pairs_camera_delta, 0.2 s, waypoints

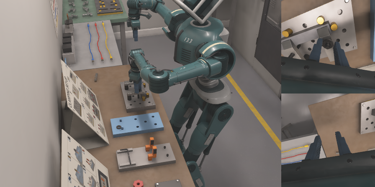R -31 -333 1985, 4 81 58, 17 57 -81, 35. L -13 -23 1789, 3 81 58, -38 55 -75, 28. Base. Camera 1108, -3 -81 -58

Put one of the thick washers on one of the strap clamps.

R: position x=+0 y=+0 z=+0 rotation rx=+0.0 ry=-0.1 rz=+0.0 | L: position x=+1 y=+1 z=+0 rotation rx=+0.0 ry=+0.1 rz=-0.1 grip=+7
